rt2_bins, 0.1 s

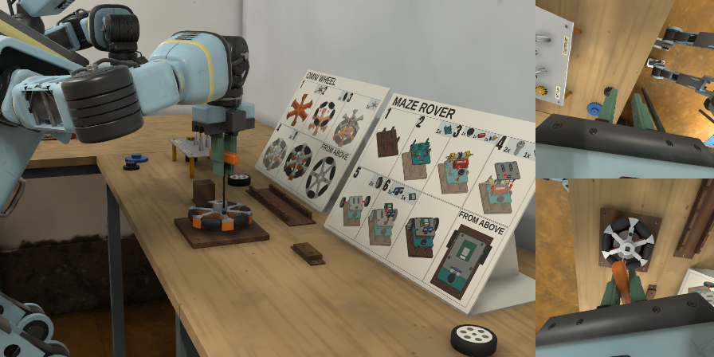R 385 -434 135, 0 0 -100, 98 20 0, 15. L 374 80 162, 0 0 -100, -100 3 0, 26. Base. Camera -154 -1483 430, 50 83 -26, 86 -51 2

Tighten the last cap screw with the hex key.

0 128 128 128 128 128 174 255 128 128 128 128 128 128 194 128 128 128
